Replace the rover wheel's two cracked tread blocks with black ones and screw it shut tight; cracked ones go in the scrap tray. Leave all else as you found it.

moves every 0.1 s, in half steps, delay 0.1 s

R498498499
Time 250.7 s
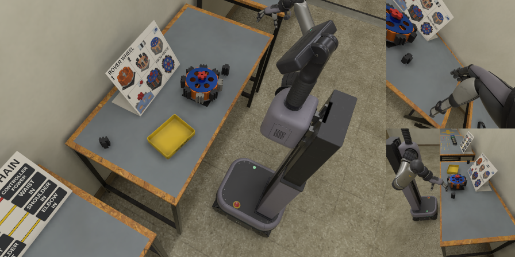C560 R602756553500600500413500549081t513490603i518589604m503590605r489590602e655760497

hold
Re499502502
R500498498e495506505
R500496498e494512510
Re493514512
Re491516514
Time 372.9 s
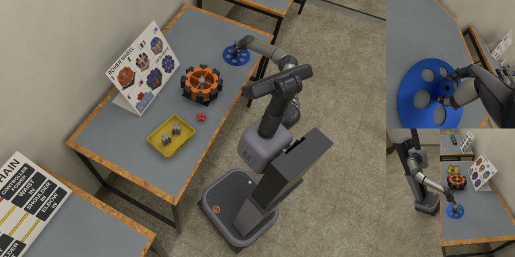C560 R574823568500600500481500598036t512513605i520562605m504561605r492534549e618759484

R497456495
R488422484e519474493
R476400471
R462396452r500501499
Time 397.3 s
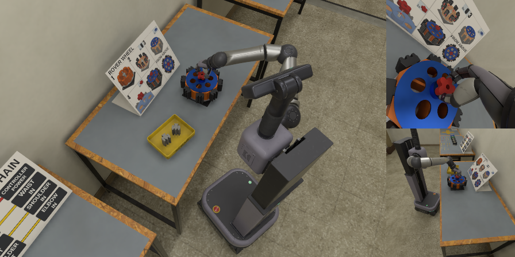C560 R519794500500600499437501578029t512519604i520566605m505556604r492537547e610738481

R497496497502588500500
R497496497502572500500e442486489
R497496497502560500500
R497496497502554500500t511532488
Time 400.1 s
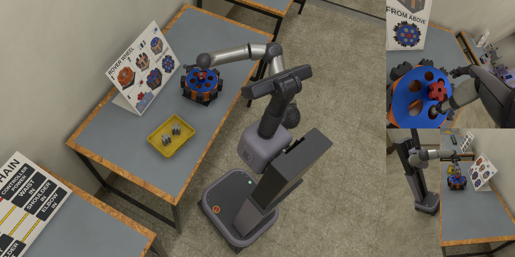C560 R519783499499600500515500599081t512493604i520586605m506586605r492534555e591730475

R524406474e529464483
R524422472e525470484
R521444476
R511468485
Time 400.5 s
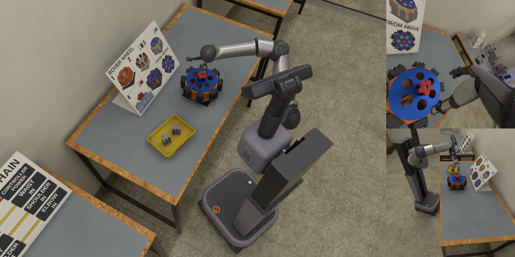C560 R523768496499600500515500599080t512493604i520586605m506586605r492534555e596724472

R504486493
hold
hold
hold
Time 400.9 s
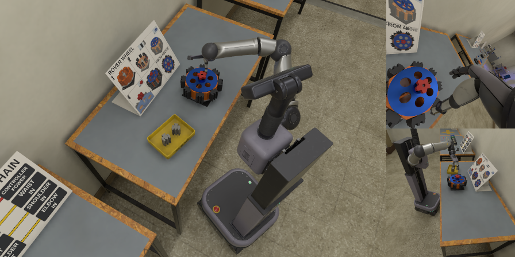C560 R524766495499600500515500599080t512493604i520586605m506586605r492534555e597722471

hold
hold
hold
hold
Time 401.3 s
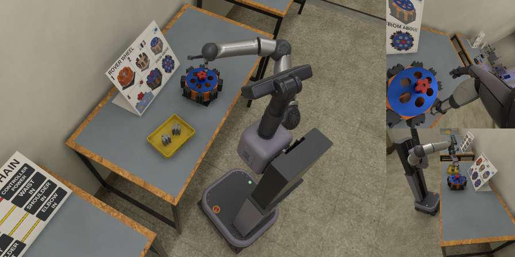C560 R524766495499600500515500599080t512493604i520586605m506586605r492534555e597722471

hold
hold
hold
hold
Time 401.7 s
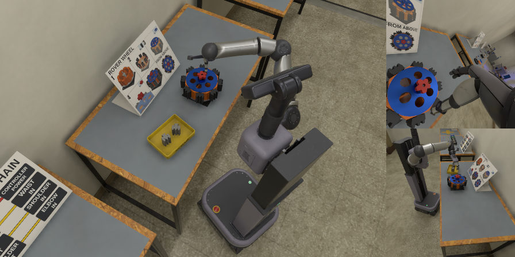C560 R524766495499600500515500599080t512493604i520586605m506586605r492534555e597722471

done
